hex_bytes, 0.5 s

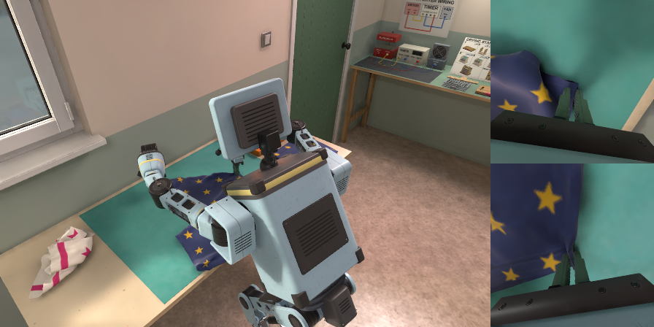R -70 1074 1417, 2 100 -6, -39 6 92, 9. L -453 1074 1308, 5 100 -4, -73 7 68, 10. Base. Camera 1091, -1 58 81, 100 2 0

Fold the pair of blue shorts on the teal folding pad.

7F97F48008058087FBE847FD8037FA8107FF802E8C800800800
